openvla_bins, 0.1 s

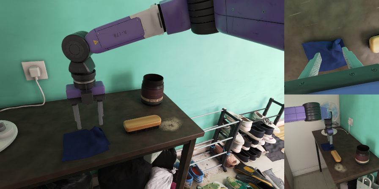R -181 97 587, -4 88 48, 93 -14 34, 60. Camera 443, 4 -88 -48

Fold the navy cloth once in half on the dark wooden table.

129 127 128 128 128 128 139
